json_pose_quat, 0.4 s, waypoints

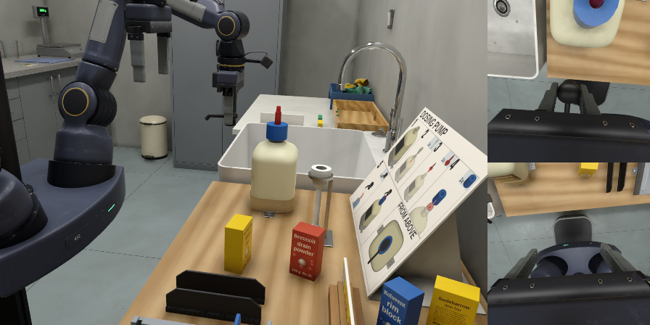R 308 32 352, 0 0 -100, 0 -100 0, 110. L 416 263 215, -1 0 -100, 0 -100 0, 37. Base. Camera 618 -717 454, -15 93 -34, 98 17 3
{"right": {"position": [0.308, 0.032, 0.352], "rotation": [0.001, 1.000, 0.000, -0.001], "gripper": 0.110}, "left": {"position": [0.416, 0.263, 0.215], "rotation": [0.001, -1.000, -0.001, 0.003], "gripper": 0.037}, "base": [0.000, 0.000, 0.000]}

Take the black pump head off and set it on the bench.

{"right": {"position": [0.307, 0.031, 0.353], "rotation": [0.001, 1.000, 0.000, 0.000]}, "left": {"position": [0.416, 0.264, 0.079], "rotation": [0.001, -1.000, -0.001, 0.000], "gripper": 0.027}}
